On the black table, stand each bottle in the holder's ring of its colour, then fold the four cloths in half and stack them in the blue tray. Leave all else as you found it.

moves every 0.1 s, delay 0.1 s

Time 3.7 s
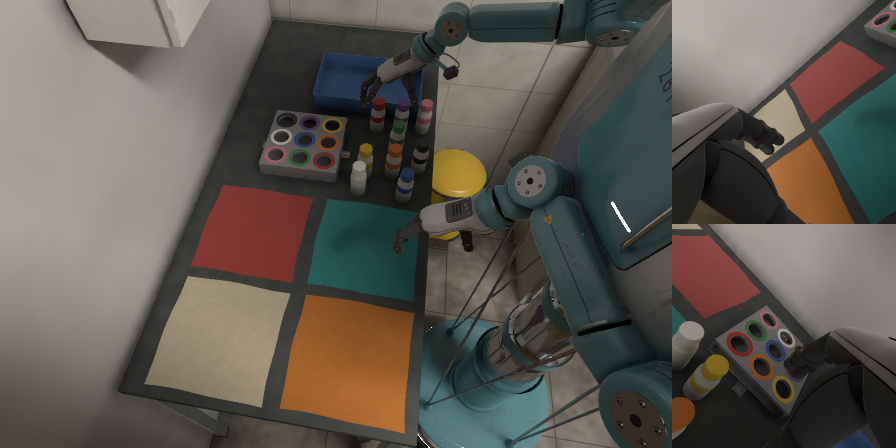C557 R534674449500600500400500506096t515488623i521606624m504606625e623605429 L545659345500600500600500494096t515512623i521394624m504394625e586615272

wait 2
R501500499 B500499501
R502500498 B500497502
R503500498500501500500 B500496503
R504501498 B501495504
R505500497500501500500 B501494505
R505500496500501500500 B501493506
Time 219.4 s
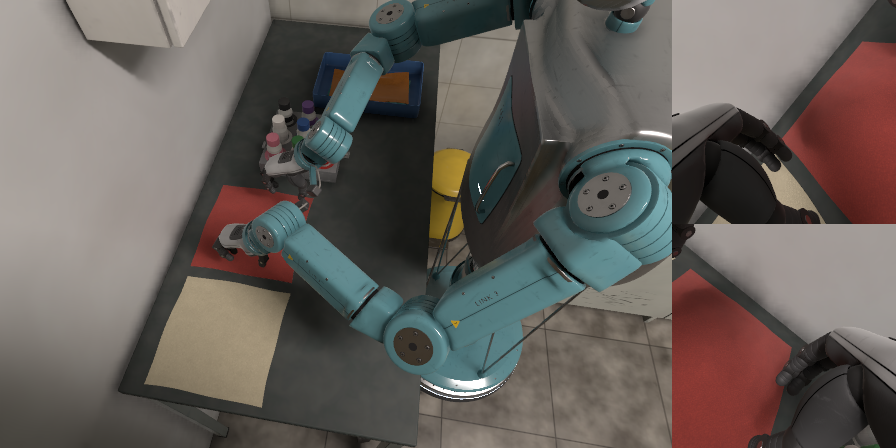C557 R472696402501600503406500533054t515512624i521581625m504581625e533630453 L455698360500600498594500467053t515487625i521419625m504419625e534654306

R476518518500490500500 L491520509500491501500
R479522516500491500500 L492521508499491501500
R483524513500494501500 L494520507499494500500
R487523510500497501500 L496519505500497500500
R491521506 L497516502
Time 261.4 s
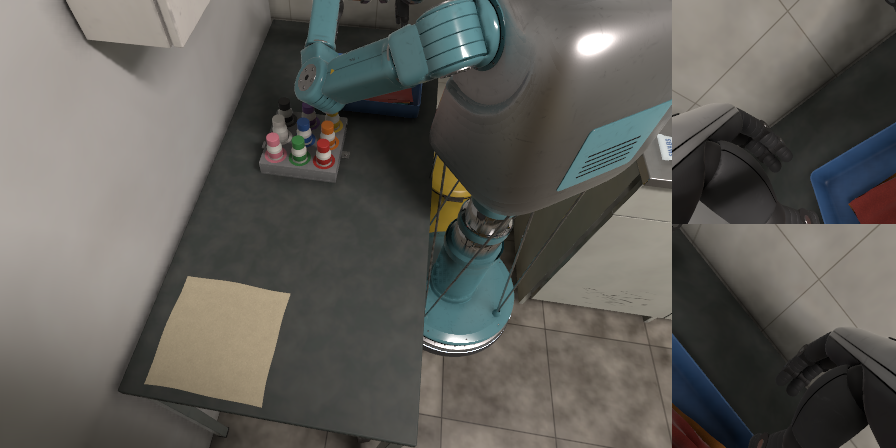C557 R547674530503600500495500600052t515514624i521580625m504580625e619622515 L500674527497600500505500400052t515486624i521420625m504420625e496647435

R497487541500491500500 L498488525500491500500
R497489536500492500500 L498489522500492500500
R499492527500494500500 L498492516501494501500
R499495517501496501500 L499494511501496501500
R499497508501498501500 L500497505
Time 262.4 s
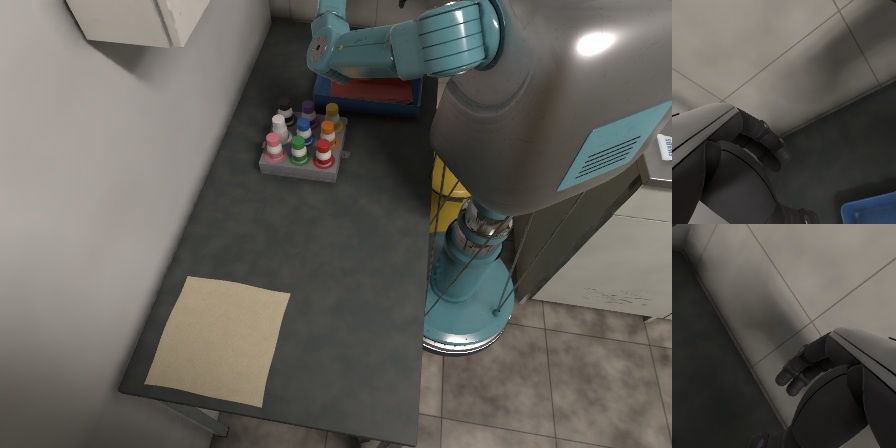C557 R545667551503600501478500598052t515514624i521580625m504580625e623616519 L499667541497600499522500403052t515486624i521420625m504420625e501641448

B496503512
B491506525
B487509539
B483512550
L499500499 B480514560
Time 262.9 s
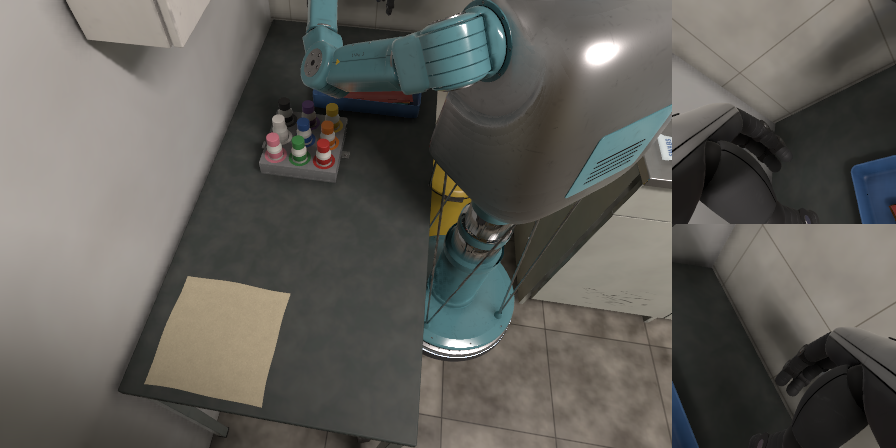C557 R533667540503600501469500595052t515514624i521580625m504580625e615616516 L487667525497600499531500405052t515486624i521420625m504420625e499641437

B477516567
B475517572
B475517574
B475516574
B475516571
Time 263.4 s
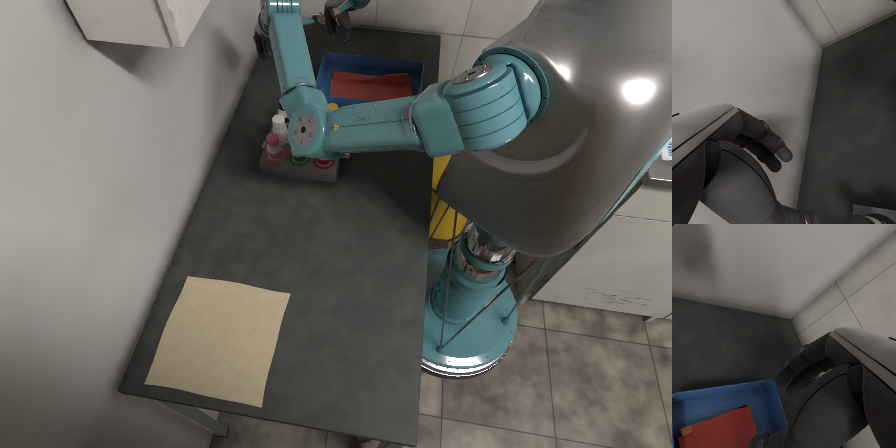C557 R501667501503600502445500584052t515514624i521580625m504580625e588616500 L461667474497600499555500416052t515486624i521420625m504420625e495641394

B477515566
B480513559
B484511549
B488509538
B492506526
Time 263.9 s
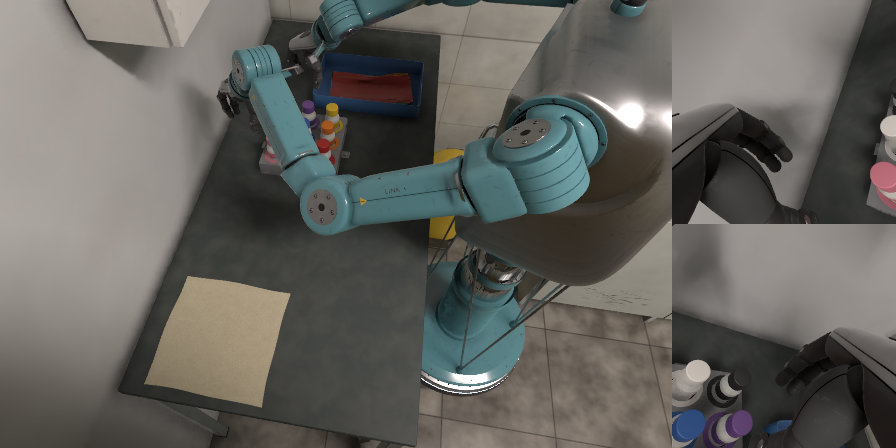C557 R484667462502600503428500570052t515514624i521580625m504580625e567616479 L451667427498600498572500431052t515486624i521420625m504420625e503641354

B496503513
B498503507
B498506515
B496512529
B493517544
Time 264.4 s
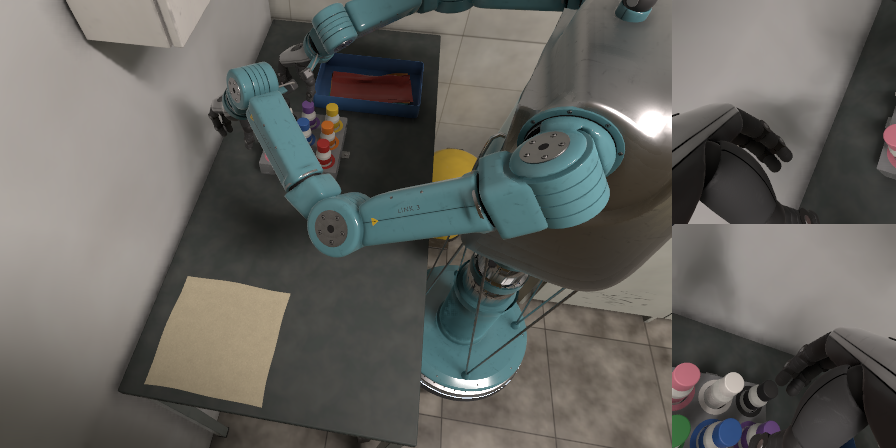C557 R479667451502600502424500565052t515514624i521580625m504580625e562616472 L449667414498600497576500436052t515486624i521420625m504420625e506641343

B490522555
B489525564
B488527569
B488528572
B488528572
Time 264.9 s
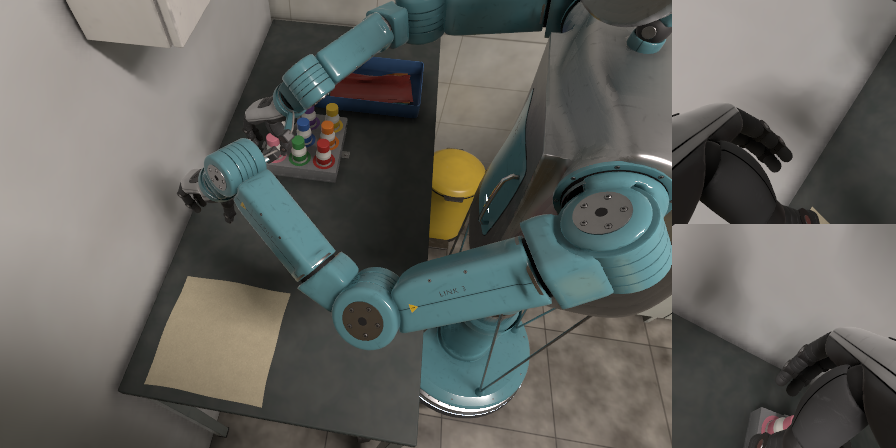C557 R466667405501600503411500546052t515514624i521580625m504580625e542616447 L444667362498600497589500455052t515486624i521420625m504420625e515641309

B488526570
B489524564
B491521555
B493517544
B495512531
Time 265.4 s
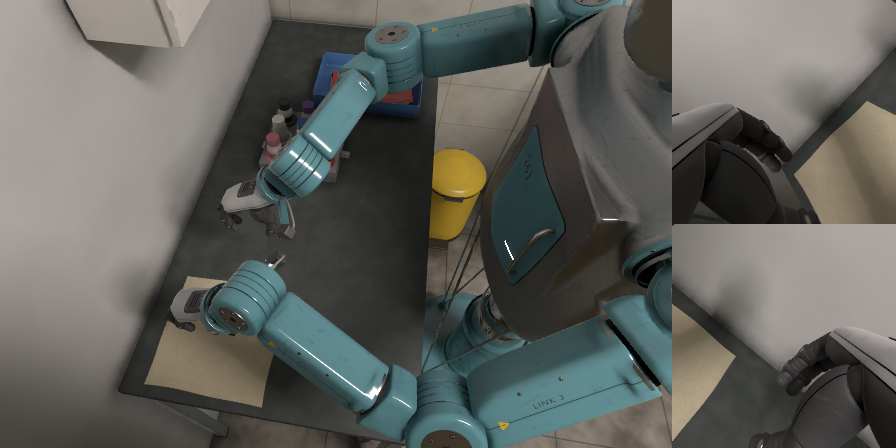C557 R464667355501600503403500523052t515514624i521580625m504580625e527616413 L453667308499600497597500477052t515486624i521420625m504420625e535641273

B497507517
hold
hold
hold
hold
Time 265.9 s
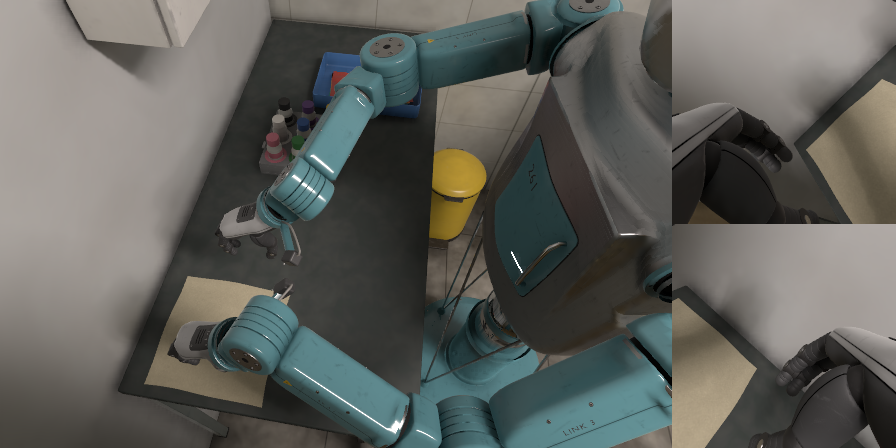C557 R464667347500600503402500519052t515514624i521580625m504580625e525616405 L456667300499600497598500482052t515486624i521420625m504420625e542641265

hold
hold
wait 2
R500503500e501509500 L500504500
R500510500e501522499 L500510500e500512502
R500518500e501534499 L500517500e499521503
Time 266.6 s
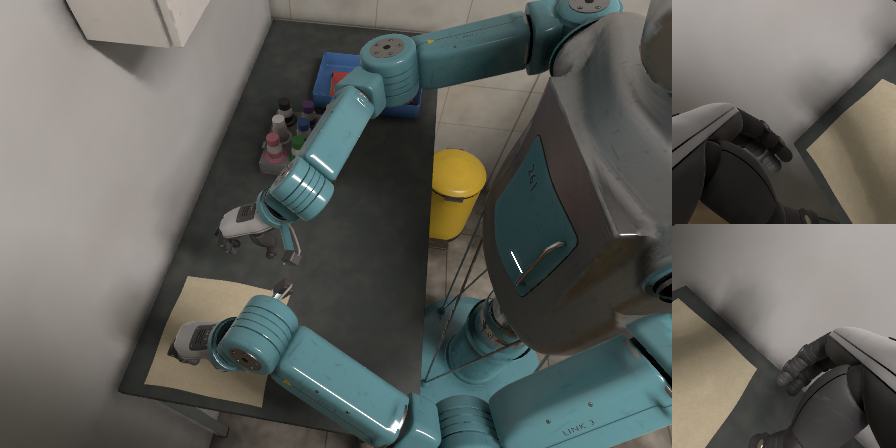C557 R464667346500600503402500519052t515514624i521580625m504580625e525617405 L456668299499600497598500482052t515486624i521420625m504420625e542642265

R499523500e501539498 L499523500e499526503
R499527500e502541497 L499528500e499528502
R500525499e501537498 L500525500e499527501
R501522500e499533499 L500521500e498525500
R500521500500500500500e499531499 L500520500500500499500e497524500
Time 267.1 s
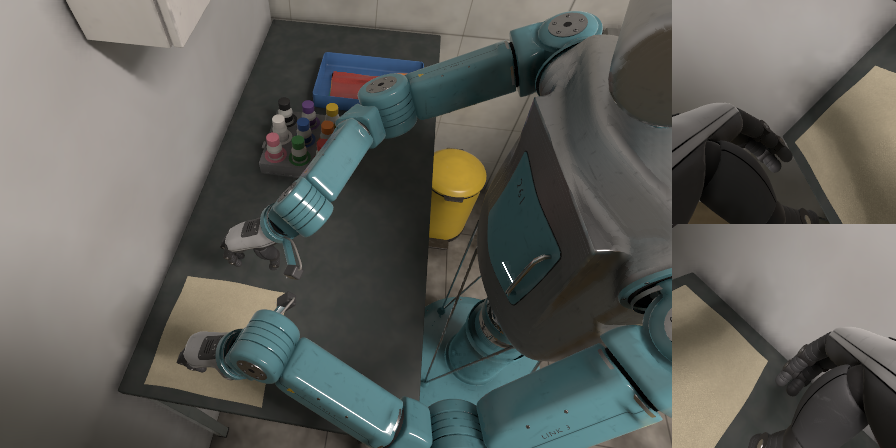C557 R464679346501600503402500519052t515514624i521580625m504580625e526637404 L456680299499600497598500482052t515486624i521420625m504420625e542655266

R500520500e498530499 L500520500e497524500
R500520500e498530499 L500520500e497525499
R500521500e498531499 L500520500e498526499
R500522500e498532498 L500521500e498526499
R500522500e499533497 L500522500e498526499
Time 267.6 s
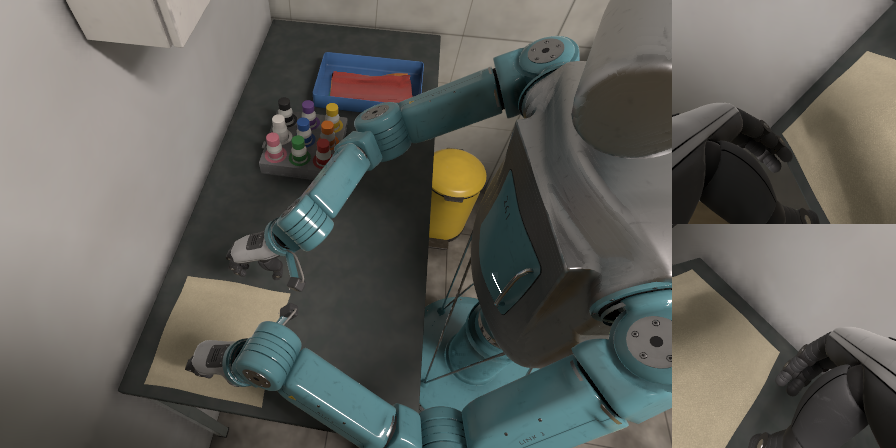C557 R464690346501600503402500519052t515514624i521580625m504580625e525653404 L456690299500600497598499482052t515486624i521420625m504420625e540668266

R500521500e499533497 L500522499e498526499
R500520500e499532497 L500520499e497526499
R500520500e500533496 L500519500e497526500
R500519500e501534494 L500518500e497526500
R500513500e500532494 L500513501500500501500e495524500
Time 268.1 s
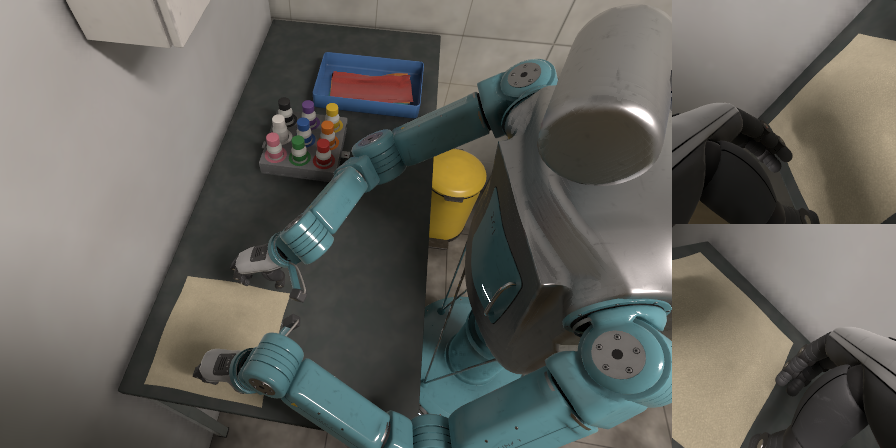C557 R464701346501600503402500518052t515514624i521580625m504580625e525670402 L456701299500600497598499482052t515486624i521420625m504420625e539681266

R501506500e501523493 L500506500e496516500
Re502511494
L500498500
hold
hold
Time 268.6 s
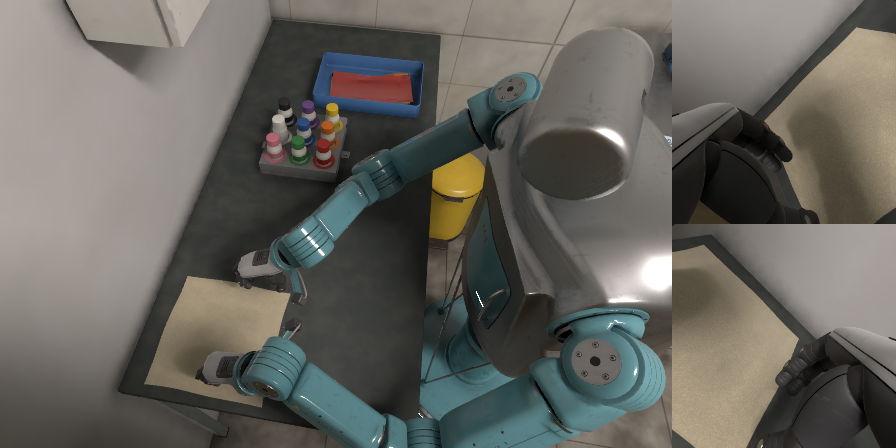C557 R465704346500600503402500518052t515514624i521580625m504580625e525680400 L456704299499600497598500482052t515486624i521420625m504420625e537688266

hold
R495501501 L496502501
R490503501 L491504501
R482505502e495491500 L483506502
R477507502e491485501 L477507502
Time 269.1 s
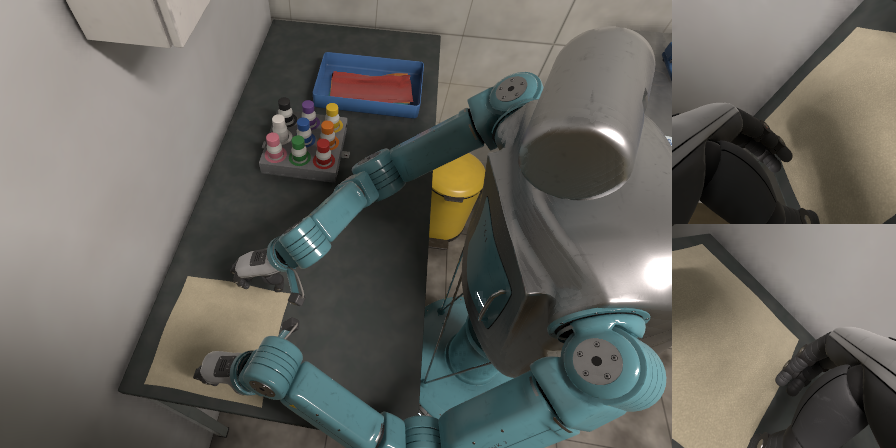C557 R463705347501600503402500519052t515514624i521580625m504580625e525679399 L454705299499600497598500482052t515486624i521420625m504420625e537687266

R474507503e490482501 L474507502
R474509503500499501500e491483499 L475509502
R476512502e493485497 L477513502
R480515501e495488496 L481516502
R487515501e497492497 L487516501500499500500
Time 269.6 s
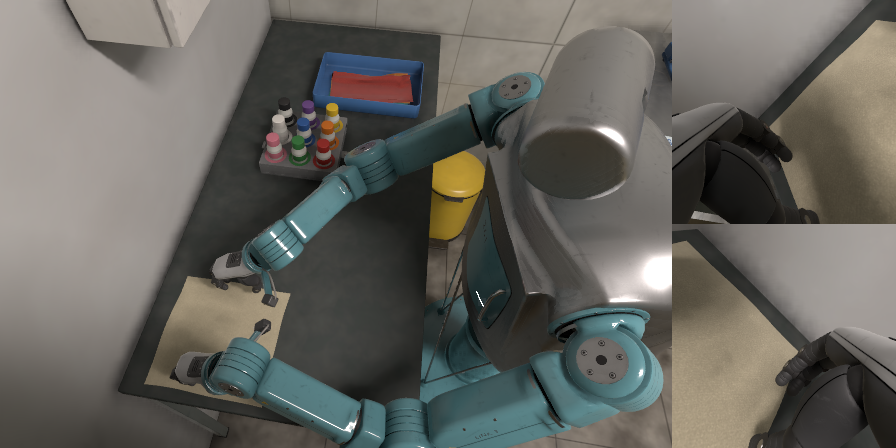C557 R450710348500600503402500518052t515514624i521580625m504580625e520671398 L442710300500600497598500482052t515486624i521420625m504420625e530682273

R493512501e499496498 L493512501
R497506501e500499500 L497506500
R499503500 L499502500500500501500
hold
hold
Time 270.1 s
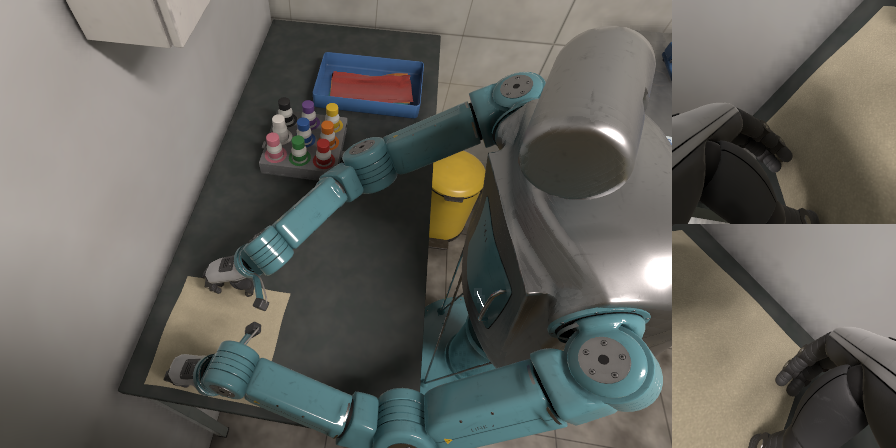C557 R446715348500600503402499518052t515514624i521580625m504580625e520669397 L438715301500600497598500483052t515486624i521420625m504420625e529681275

hold
R500501500 L500502499
R500504500 L500504499
R500506500499499499500 L500506499
R501507500 L500506500
R500506501500500500500 L500505500
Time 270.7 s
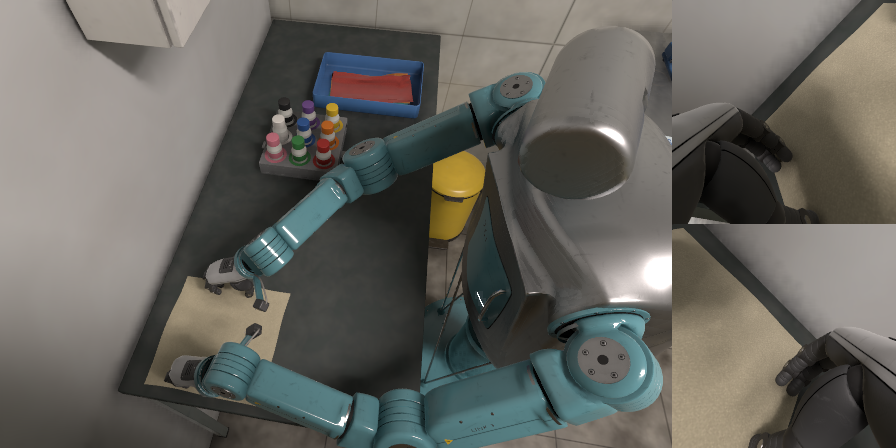C557 R446716348500600503401500517052t515514624i521580625m504580625e520669397 L438716301499600497598500483052t515486624i521420625m504420625e529681275

R500506500 L500505500
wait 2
R500505501 L500504500
Ri501500500 Lm500499500
hold
R500504501m500501500
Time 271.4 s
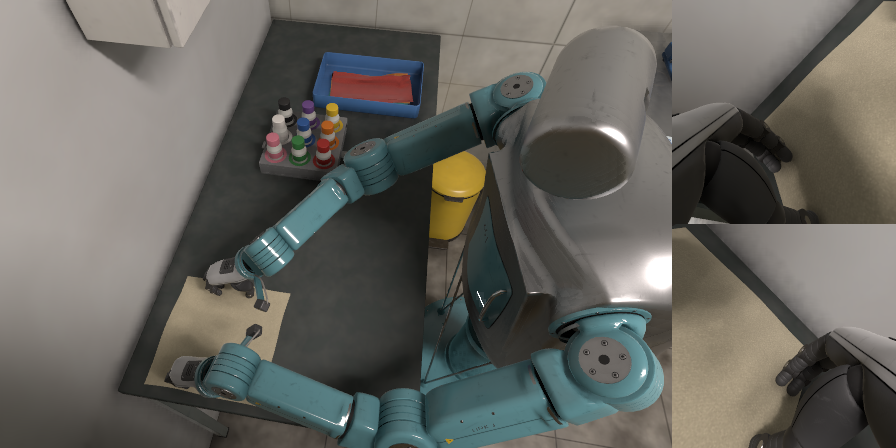C557 R446716348500600502401499517052t515513624i521580625m504580625e520669397 L438717301499600497598500483052t515487624i521420625m504420625e529681275

Rt500500501
R500504500
Li501499501
Lm501499501
Lt501499500
Rt501499500
Ri499500500 L500504500500500500500m500499500
R500504501500500499500m500499500 Li500498500
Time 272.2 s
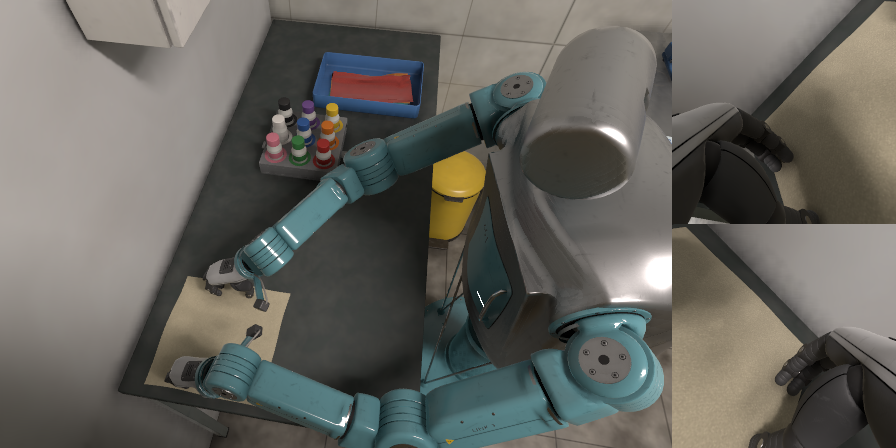C557 R446716348500600502401500517052t515514625i522580625m504581625e520669397 L438716300498600497598501483052t515487624i521420626m505420626e529681275

hold
hold
Li500498499
Rt501498499 Lm499500500
L500503501
Rm500500501
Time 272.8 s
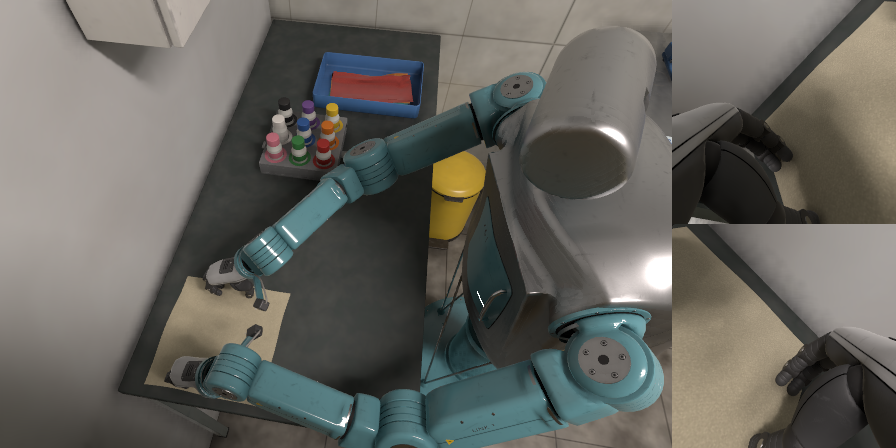C557 R446716348501600502401501517052t515514624i521580625m504580625e520669397 L438716300498600497598501483053t515487624i521419625m504419625e529681275

Rt499500500 L500503500i500501500
hold
Lt501498500
Rt500506500i500495500m500495500 Lt500494500i500505500m500505500
Lt500495500
Ri500495500m500495500 Li500505500m500505500
R501504500t500504500i500495500m499500500 L500504500t500495500i500504500m500505500
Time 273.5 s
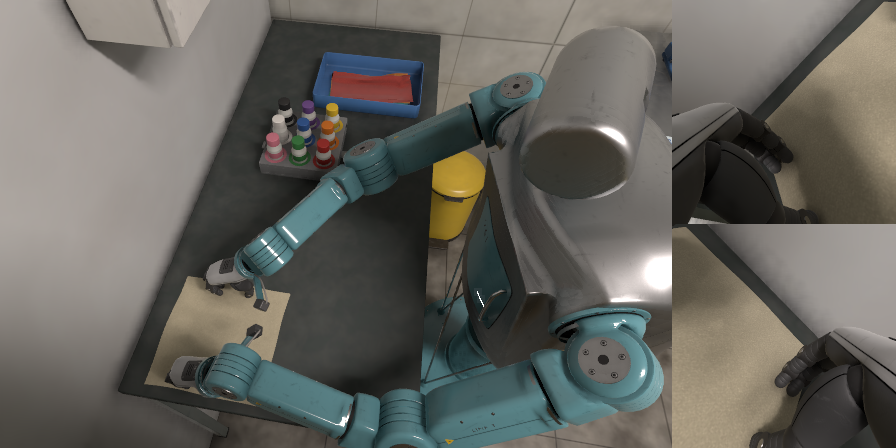C557 R446716348500600502401500517047t515516624i521577625m504579625e520669397 L438716301499600497598501483049t515486624i521423625m504422625e529681275

R501505500i500495500 Li500504500m500505500
Rt500503500i500495500 Lt501499500i500504501m500505500
Rt500504500i500495500 L500503500i500504501m500506500
Ri500494500m501500500 Li500505500m500506500
Rt500504500i500499500 Li500507500m500506500
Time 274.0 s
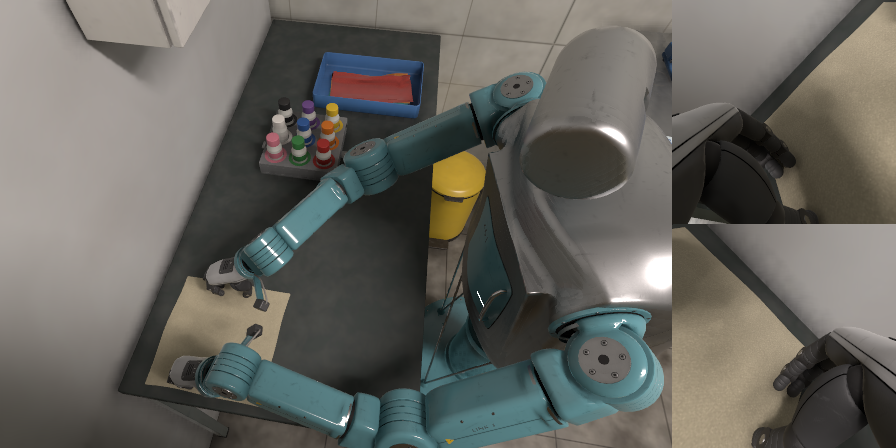C557 R446716348500600502401500517042t515520624i521574626m503579625e520669397 L438716301498600497598501483043t515486624i521428626m504428626e529681275

Rt500503500 L501504499i500507500m500506500
R501504500t500503500 Li500507500m500506500
R501504501t500504500 Li500503499m500506500
Lm500506500
Rt500504500 Lm500506500
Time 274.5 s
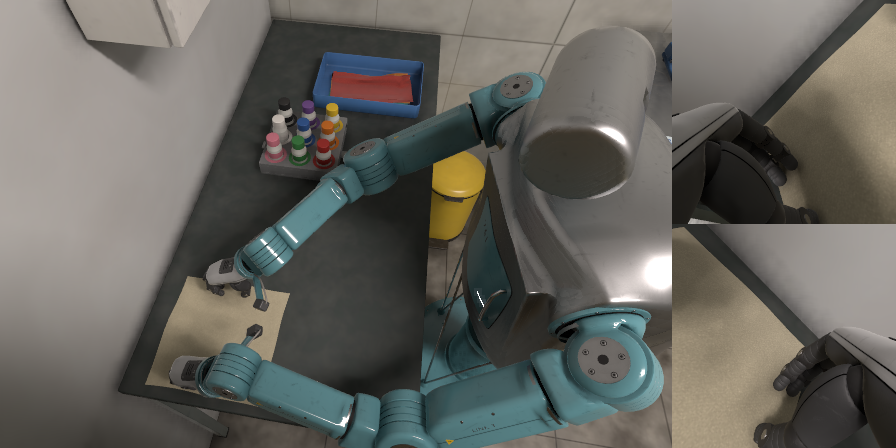C557 R446716348500600502401500517038t515524624i521574626m504579625e520669397 L437716301498600497598502483036t515486624i521431627m504438626e529682275

Rt500504500 L501505500m500506499
Rt500504500 Lm500507499
Rt500505500
Lm501505500
Rt500506499 Lm500505500
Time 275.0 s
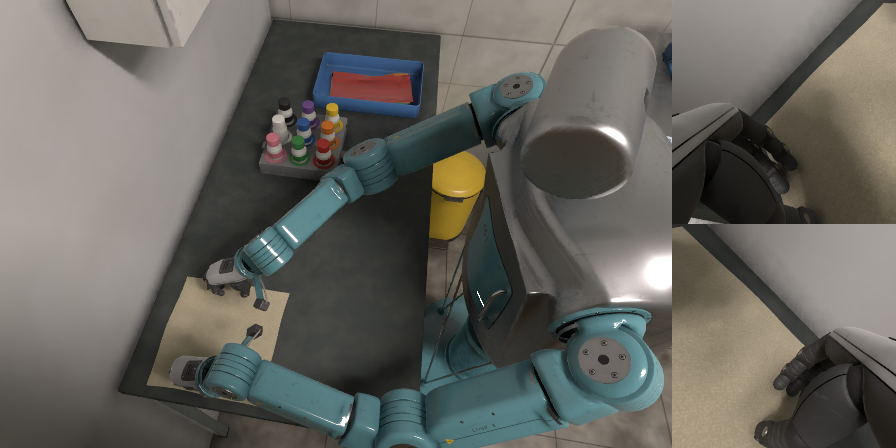C557 R446716348501600502401500517037t515525625i521575626m504579625e520669397 L437716301498600497598501483031t515485624i521432626m504447625e529681275

R500505501t500505499i500496499m500498500 Lm500505500
Rt500509498i500493499m500497500 Lt500495500i500503500m500501500
Rt501511497i500491498m500496499 Lt500490499i500506499m501501499
Lt500485498i499509498m501502498
Ri500495499 Lt501486498i499510497m500504498
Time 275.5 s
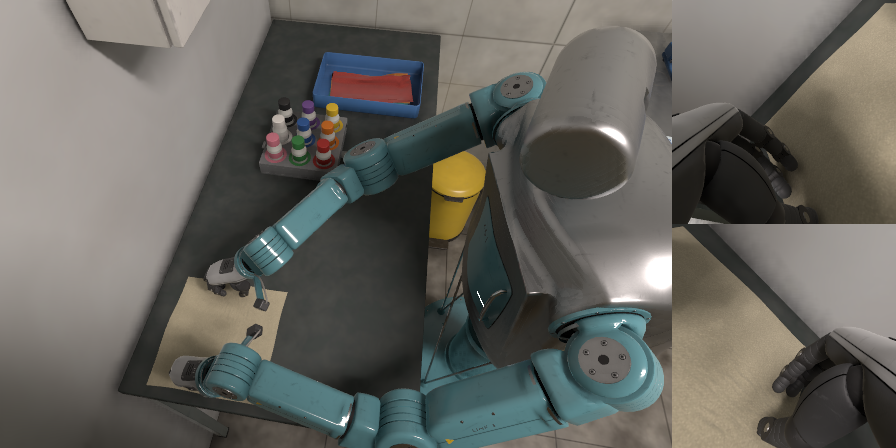C557 R446716348501600502401500517027t515532624i521570625m505578625e520669397 L437716301498600497598501483026t515483624i521433626m504451625e529681275

L502504499
Rm500498500 Lt501493499i500507499m500503500
Rt500501500 Lt500494499m500502500
Lt500494499i500503500m500502500
Rt500502500i500495499m500498500 Lt500493499i500503500
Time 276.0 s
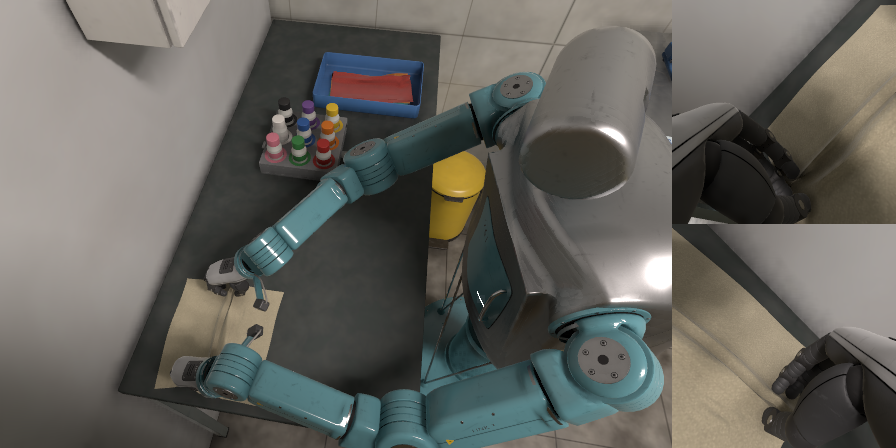C557 R446717348500600502401500517019t516538622i521568624m505575624e520669397 L438717301498600497598501483008t516472623i521443624m504456624e530682275

Li500504499
Lt500496499
Ri500496500m500498500 Li500504499
Rt500502500 Lt500497500
hold
Ri500496499m500498500
R501504500t500502499m500498500 Lt500497499i500504499
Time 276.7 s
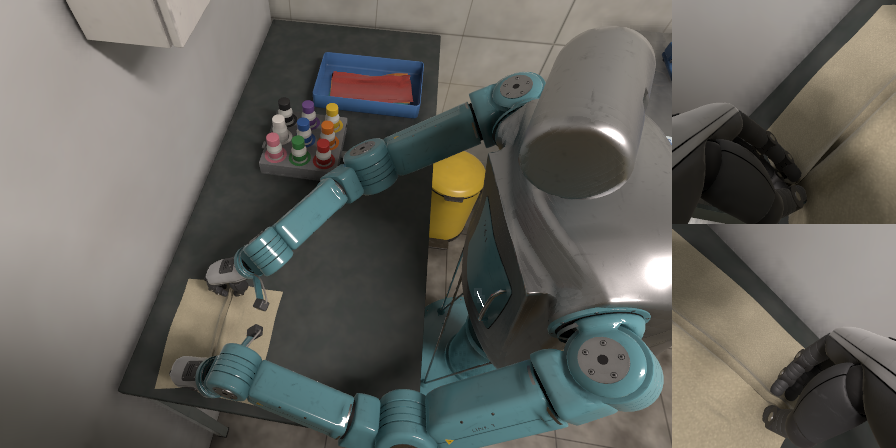C557 R446717348500600502401500517015t517540622i521566625m505573624e520669397 L438717301498600497598501483000t516464622i521446624m504457623e530682275

Ri500495499
Rt500506498i499493499m500497500 Lt501493498i499506498m500501499
Rt501511496i499490497m500495499 Lt501488496i499509497m501503498
Ri499490497 Lt501488496
Rt500508497i500493498m500496499 Lt501488496i500509496m500503499
Ri500492498 L500504499
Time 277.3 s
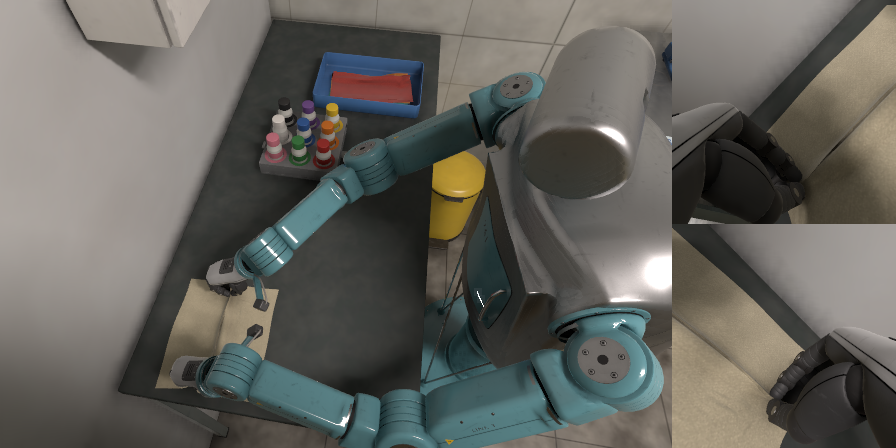C557 R446717348501600502401500517003t517546620i520560623m505568623e520669397 L438717301498600497598501483000t516461622i521448624m505458622e530682275

Rt500508497m500498500 Lt501489496i499509496
R501504500m500498500 L500502500
Rt501508497i500491498
Rt501509497m500498500
Ri500490497 L500503499
Rt500510496m500498500
R500504500i499489497
hold
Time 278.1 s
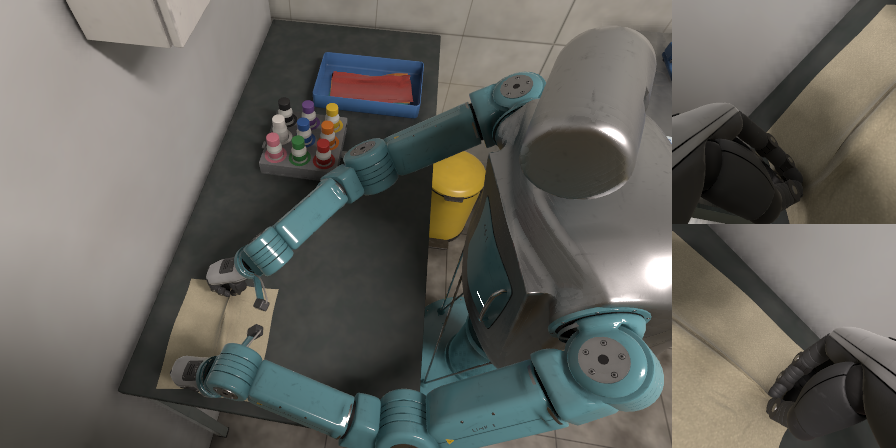C557 R446717348501600502401500517000t517547621i521560624m505563623e520669397 L438717301498600497598501483000t516459621i520451623m504459623e530682275

Rt500510496m500499500
R501504500t501511495i500489496m500499500
Ri500488496m500498500
hold
Rt501512495
hold
R500503500 L500502499
R500501500 L500500499
R501497500e497495503 L500496499i500508497
R501493500e495492505 L500491499
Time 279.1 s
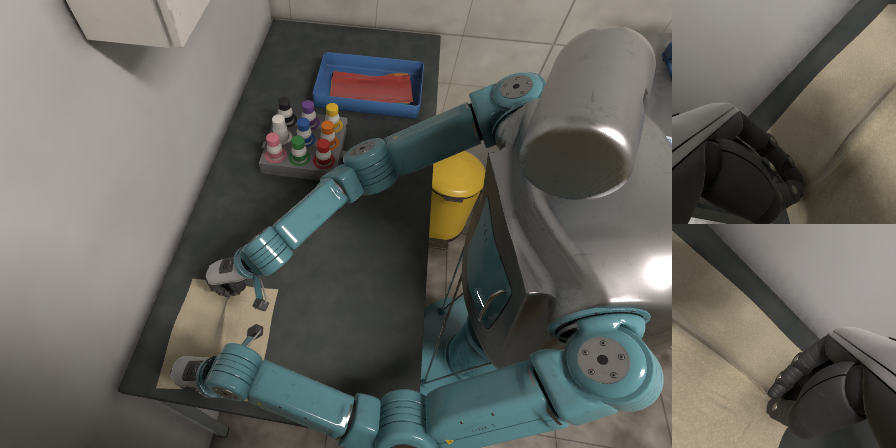C557 R446716348501600502401501517000t517547621i522560625m505561624e520669397 L438717301499600497598501483000t516459621i520450623m504459623e530682275

R500489501e496492504 L500488500
R500487500t501512495i499487496 L500487501t501491497
R500487500 L500487500
R500502500i499487495m500498499 L500502500
Rt501513494 Lt501490496m501497499
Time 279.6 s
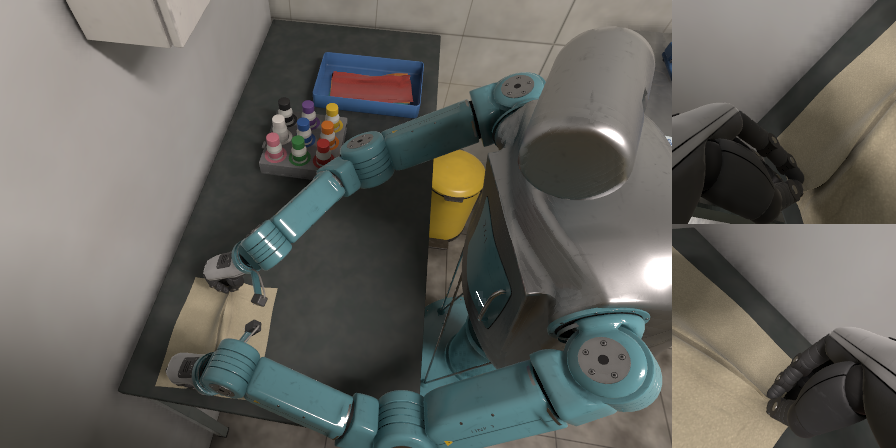C557 R446711348501600502401501517000t517547622i522559625m505561624e518666399 L438711300498600497598501483000t516458621i522450624m504459623e529680274

Ri498487495
R500500500
Li498509496
hold
hold
L500498500t499503503i500500501m499494503
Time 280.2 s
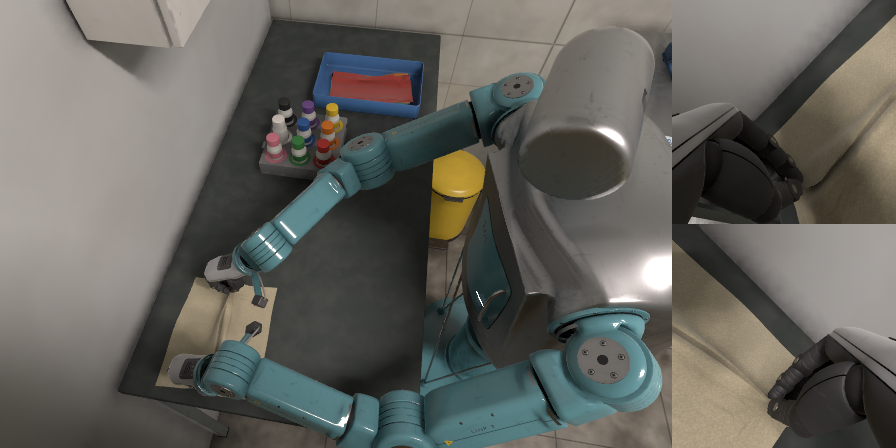C557 R446713348501600502401501517000t516548622i520559625m505560623e519667398 L438713301499600497598501483000t516458621i521450624m505455622e529681275

L500495500
Lt499502503
Lt500498501
Lt501497499i500502499m500501500
Lt502489496i499508497m500504498
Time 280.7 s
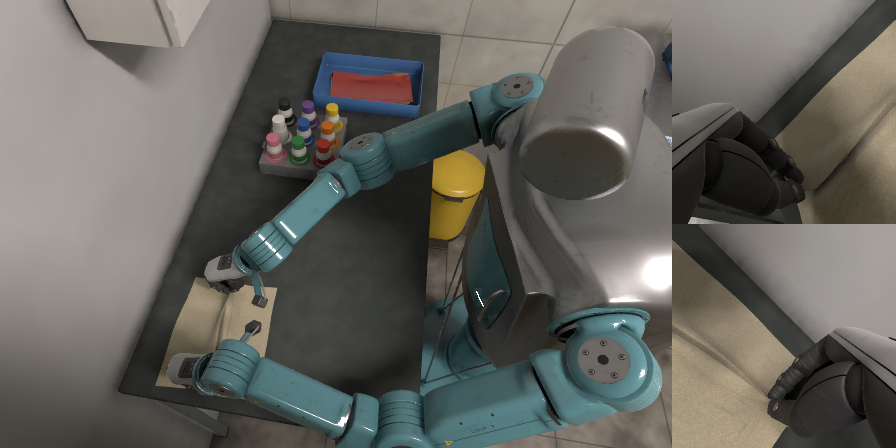C557 R446713348501600502401501517000t516548622i520559625m505560623e519667398 L438712301499600497598501483000t515460624i521449625m504450625e529680274

Lt502482492i499513495m501506497
L500500500t502486494i499509496m500502498
L499500500500500501500t501501499i500495500m500491501
L497500501500499502500t501519501i500480501m500481502
L496500502501498503500t500525502i501480501m500479501
L496502503501498504500t500521501i500481500
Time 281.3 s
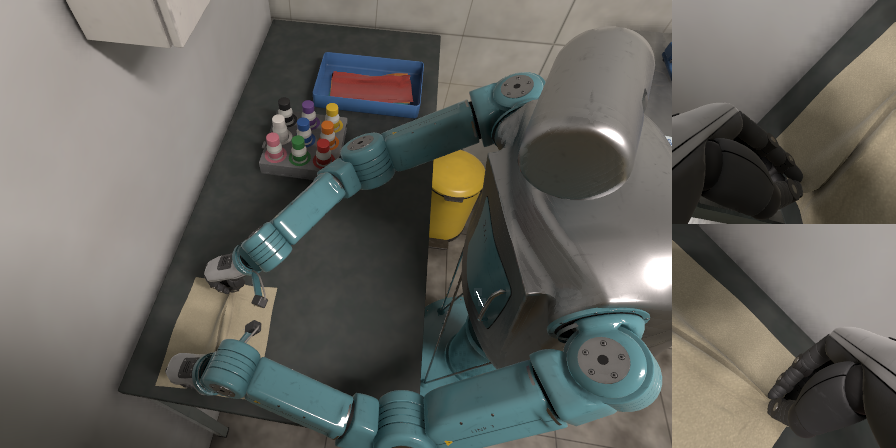C557 R446713348501600502401501517000t516548622i520559625m505560623e519667398 L437712301497600497599502483003t515461623i521444625m504443625e529680275

L497504502501498504500m500490499
L498506502500498504500m500494500
L500506501500499504500
L500505500501499504500
L500505499501499503500
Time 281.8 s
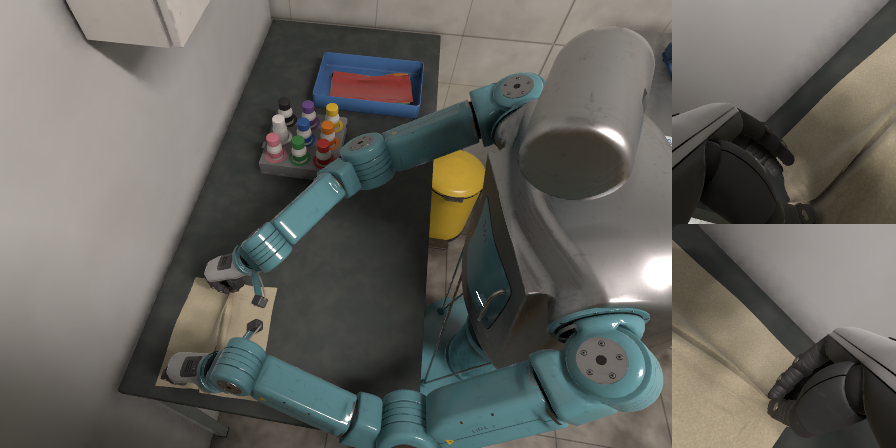C557 R446713348501600502401501517000t516548622i520559625m505560623e519667398 L436713302490600498599509486042t515482624i521425625m504425625e531683275

L500503500500499502500
hold
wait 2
L500501500
hold
L500502500
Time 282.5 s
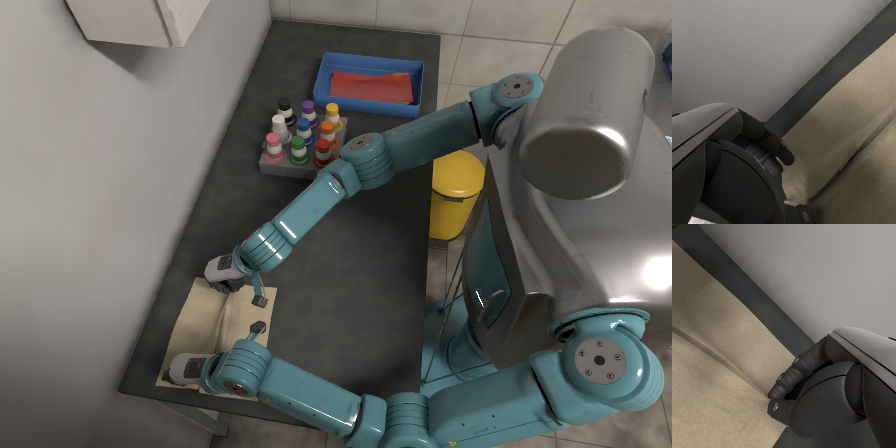C557 R446713348501600502401501517000t516548622i520559625m505560623e519667398 L436715302487599498598512488042t515482624i521425625m504425625e532685275

hold
L500502500
hold
L501502500
hold
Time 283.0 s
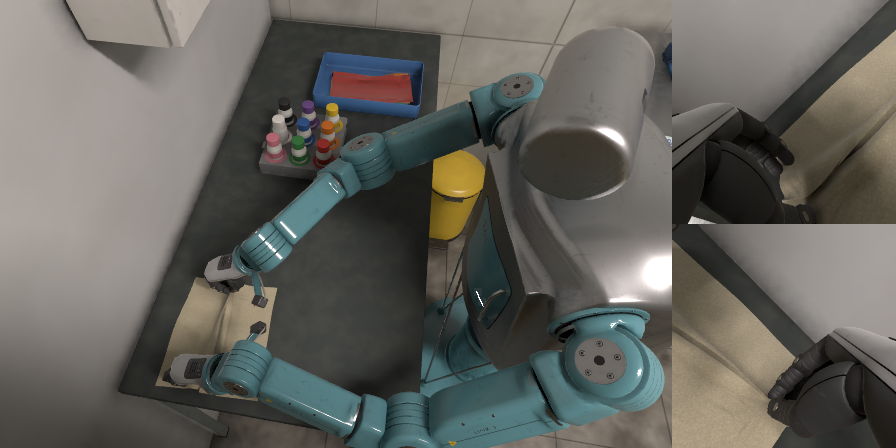C557 R446713348501600502401501517000t516548622i520559625m505560623e519667398 L436716302487599498598512488042t515482624i521425625m504425625e532685275

L503502499
L504502499
L505502499t500501501
L505502499t500503501
L505502499t500504501
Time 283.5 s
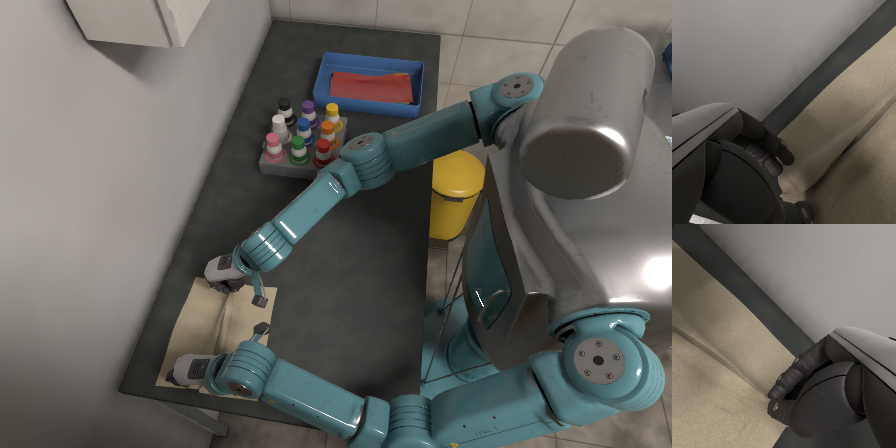C557 R446713348501600502401501517000t516548622i520559625m505560623e519667398 L437716302487599498598513488039t515478624i521425625m504425625e533686274

L506502499t500505501
L506502499t500506501
L506502499t500507501
L505502498t500508501
L505502498
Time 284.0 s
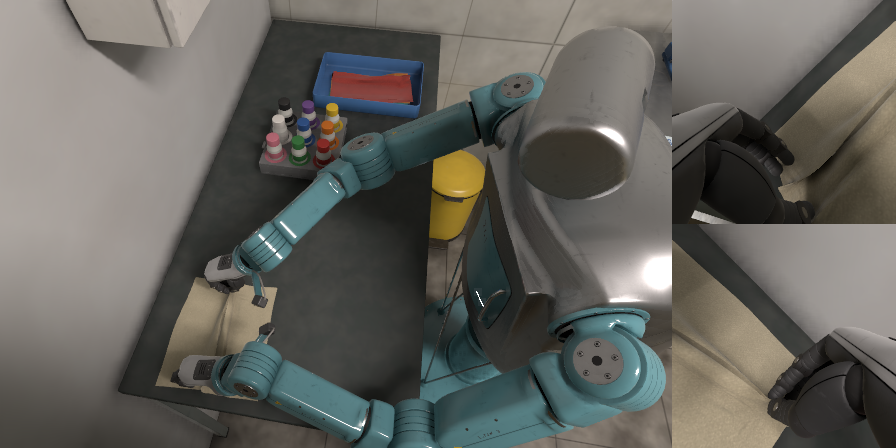C557 R446713348501600502401501517000t516548622i520559625m505560623e519667398 L440716301487599499598513488039t515479624i521425625m504425625e535688273

L505503499t500508500
L505503499
Lt499505500
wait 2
L501503500500500499500
L500503500500500497500
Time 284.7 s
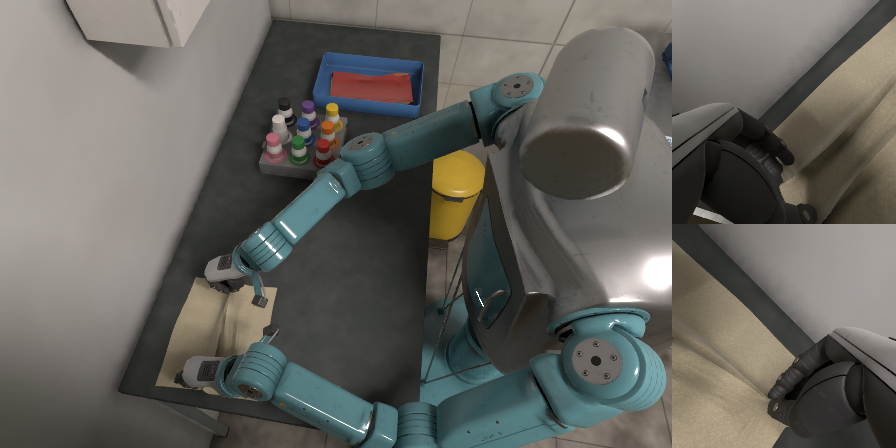C557 R446713348501600502401501517000t516548622i520559625m505560623e519667398 L441716301487599499598512488042t516482624i521425625m504425625e536689272

L500504500500500496500
L500504500499500495500t498505500
L500503500499500495500
L499503500499500495500
L500503499499500495500
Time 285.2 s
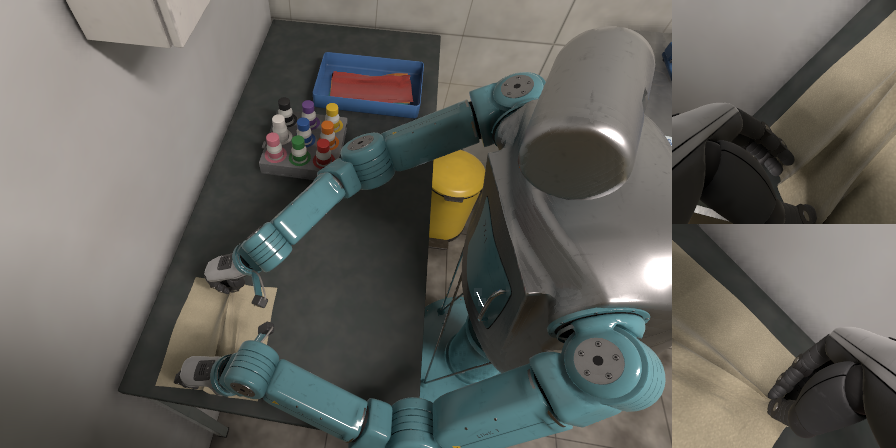C557 R446713348501600502401501517000t516548622i520559625m505560623e519667398 L441716301494600498599506488043t515482624i521425625m504425625e534687273

hold
L500502500500501498500
L500502500t499503501
hold
Lt499501500
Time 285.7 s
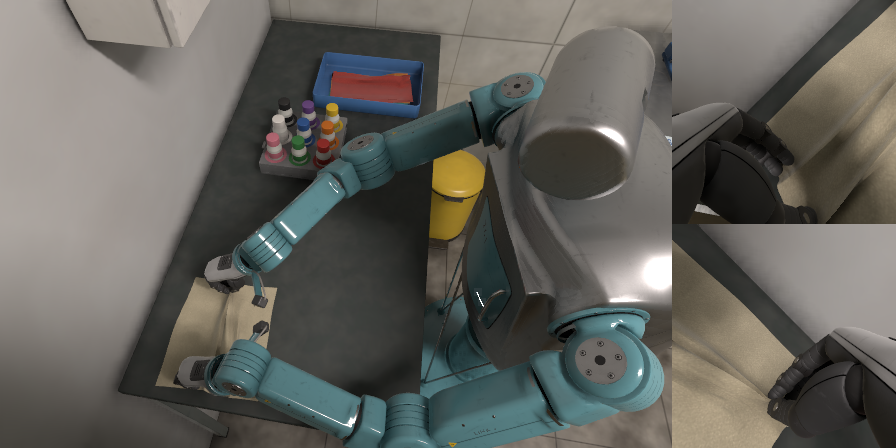C557 R446713348501600502401501517000t516548622i520559625m505560623e519667398 L441716301499600497599500488044t515484624i521425625m504425625e532684274

Lt500495499i500504500m500502500
L500503500t501492499i500505500m500503500
hold
Lm500502500
Lt500498500m500502500
Lt499500500
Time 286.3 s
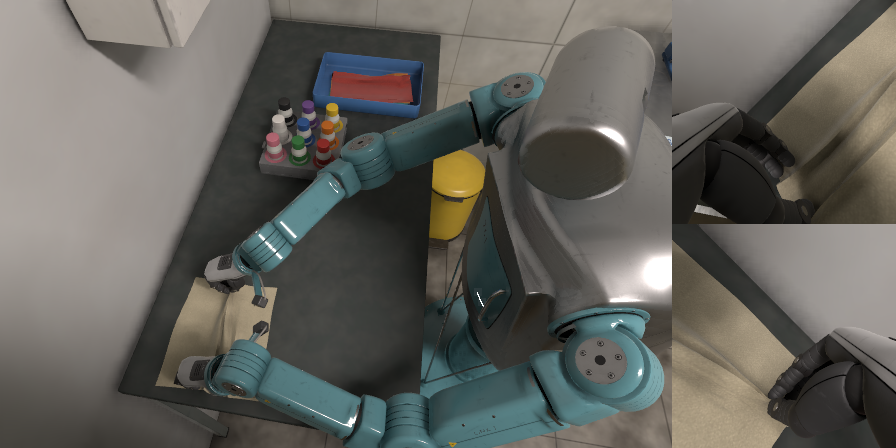C557 R446713348501600502401501517000t516548622i520559625m505560623e519667398 L441716301499600498599501488035t516477624i521427626m504428625e532684274

hold
Lm500501500
Lt500501500
L501503500500500500500
hold
L501503499500500501500
hold
L501504500
hold
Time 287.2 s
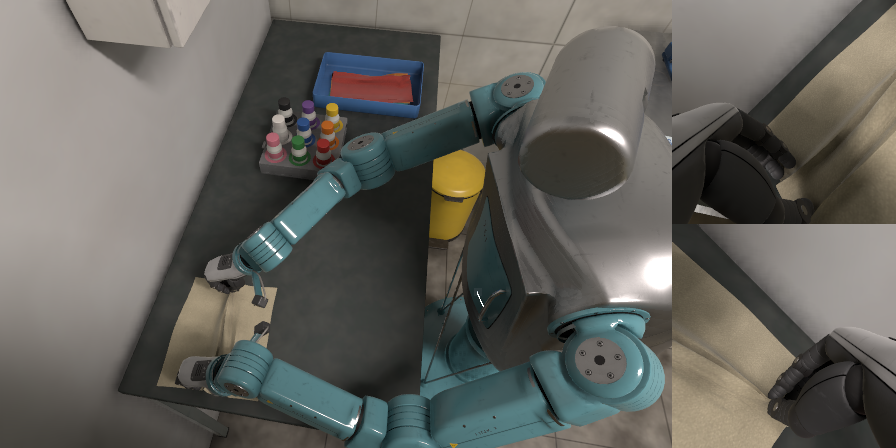C557 R446713348501600502401501517000t516548622i520559625m505560623e519667398 L441716301497600498599502488033t516477624i521429625m504429625e532685274

hold
L500503500
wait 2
Lt500494499i500505499m500503499
Lt501482496i500512497m500507498
Lt502471490i499519494m500511496
L499503500500500500500t503469489i499518494m500510497
Li499513496m500509498
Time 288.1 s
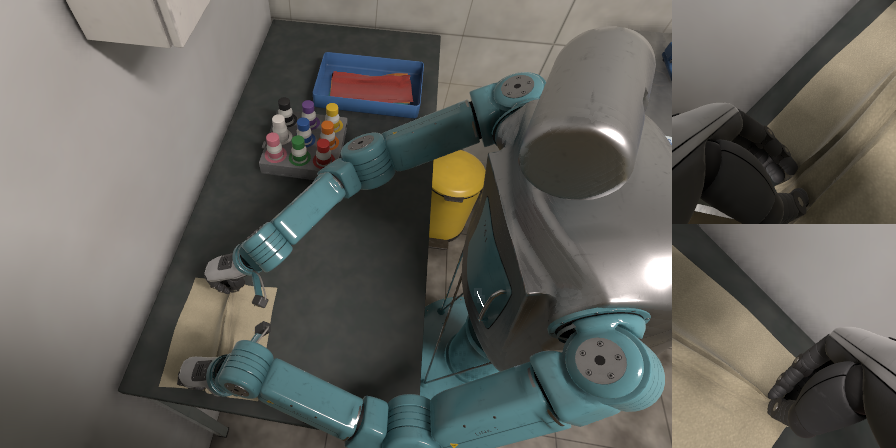C557 R446713348501600502401501517000t516548622i520559625m505560623e519667398 L441717301498600498599502488008t517462620i521441622m504436623e532685274

Lt502484493i500513496m500506499
L500501500t502483493i500514495m500506499
Lt502485494i500513496
Lt501489497i499511497m500504500
Lt500494499i499508498m500503500
Lt499498500i500505499m500502501
Lt499500500i500504499
